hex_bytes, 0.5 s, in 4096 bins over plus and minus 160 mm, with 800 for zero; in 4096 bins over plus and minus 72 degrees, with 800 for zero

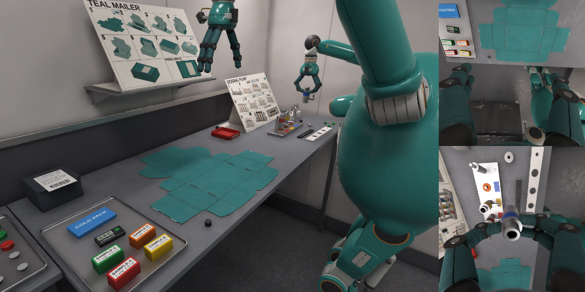R 439 249 1305, 2 100 1, 79 -1 -62, 23, tips 0 -23 130, 12 18 131, -12 18 132. L 8 63 731, -1 100 0, 62 1 78, 126, tips 0 75 145, 12 -74 147, -12 -74 147. Base. Camera 461, 0 38 92, 100 0 0

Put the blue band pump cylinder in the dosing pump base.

800800800800800800EE080080080080080080080080080080080080080080080000080080080080080080080080080073C5F1800
